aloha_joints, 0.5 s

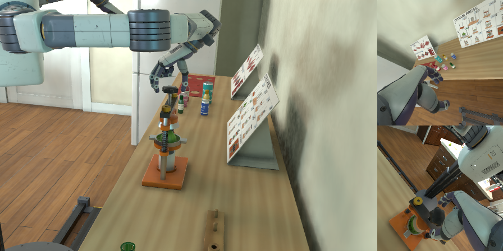R joints 98 42 -99 84 128 -108 -122, 483 -234 308, 0 2 -100, -97 23 1, 69, tips 15 5 124, 23 88 125, 7 88 125, -10 40 66, -21 39 60. L joints 100 81 -82 127 75 -78 47, 471 328 383, 0 1 -100, -100 0 0, 52, tips 15 -13 124, 24 -80 125, 7 -80 125, -10 -40 66, -21 -39 60. Torso joints 764. Base. Camera 35 -1243 636, 43 82 -38, 90 -44 7
[1.745, 1.414, -1.429, 2.215, 1.309, -1.357, 0.820, 0.54, 0.015, -0.013, 0.124, 0.024, -0.080, 0.125, 0.007, -0.080, 0.125, -0.010, -0.040, 0.066, -0.021, -0.039, 0.060, 1.706, 0.740, -1.724, 1.460, 2.227, -1.883, -2.132, 0.71, 0.015, 0.005, 0.124, 0.023, 0.088, 0.125, 0.007, 0.088, 0.125, -0.010, 0.040, 0.066, -0.021, 0.039, 0.060, 0.764, 0.000, 0.000, 0.000]

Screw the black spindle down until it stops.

[1.743, 1.413, -1.431, 2.215, 1.306, -1.354, 0.822, 0.55, 0.015, -0.013, 0.124, 0.024, -0.080, 0.125, 0.007, -0.080, 0.125, -0.010, -0.040, 0.066, -0.021, -0.039, 0.060, 1.854, 0.615, -1.947, 1.495, 2.144, -1.953, -2.601, 0.71, 0.014, 0.004, 0.125, 0.023, 0.088, 0.125, 0.006, 0.088, 0.125, -0.010, 0.041, 0.066, -0.021, 0.039, 0.060, 0.765, 0.000, 0.000, 0.000]
